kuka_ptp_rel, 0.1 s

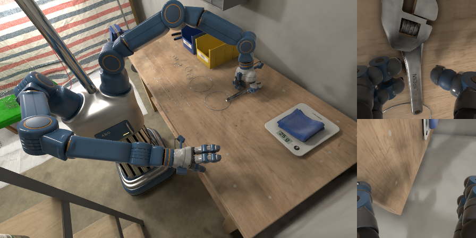R joints -6 82 40 65 132 3 161, 633 290 87, 48 82 -32, 16 28 95, 115, tips 0 -71 116, 15 71 117, -15 70 117. L joints 70 46 31 61 -29 57 138, 400 667 24, 21 0 -98, 98 0 21, 34, tips 0 29 108, 15 -27 109, -15 -27 109. Torso joints 166. Camera 825 170 642, -58 18 -80, 47 87 -14

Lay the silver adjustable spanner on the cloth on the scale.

L: PTP_REL {A1 0.00, A2 0.12, A3 -0.08, A4 0.06, A5 -0.01, A6 -0.19, A7 -0.01}
L: GRIP(34.1)
